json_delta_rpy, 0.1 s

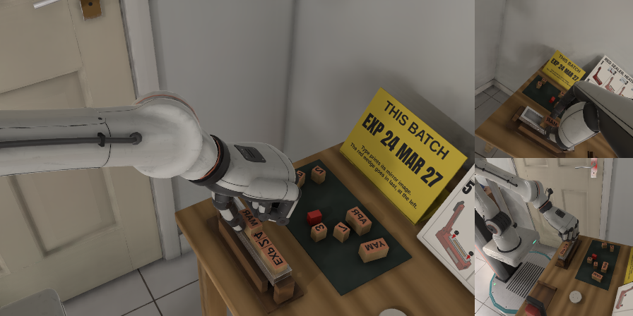R 499 52 855, 0 0 -100, 100 2 0, 6, tips 22 47 177, 23 86 178, 10 64 89, -14 61 80, -31 59 72. Base. Camera 228 -416 1528, 33 63 -71, 88 -47 0

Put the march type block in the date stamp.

{"arm": {"position": {"x": 0.0, "y": 0.2, "z": -1.6}, "grip": 0.00}}
